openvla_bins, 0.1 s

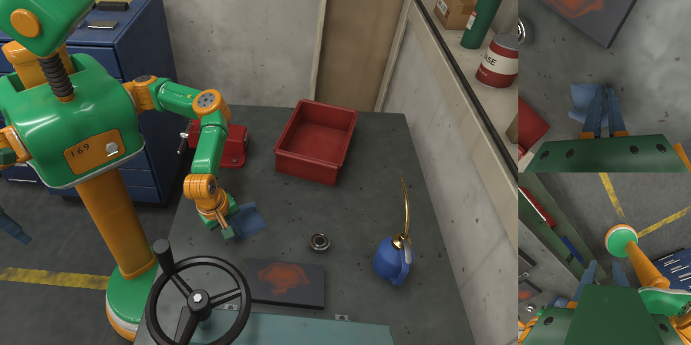R -471 119 704, 10 62 78, -76 -46 46, 30. L -58 153 902, 26 55 79, -81 57 -12, 9. Camera 771, 0 -70 -72

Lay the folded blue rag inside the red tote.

128 128 128 128 128 128 94 127 128 127 130 131 125 19
